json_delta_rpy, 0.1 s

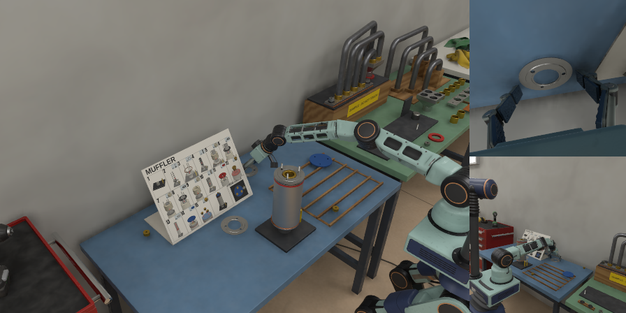R 866 150 18, 57 10 -81, -18 98 0, 115. Base. Camera -238 1251 1144, 60 -56 -57, -68 -73 0

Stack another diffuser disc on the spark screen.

{"arm": {"position": {"x": -0.2, "y": -0.1, "z": -0.7}}}
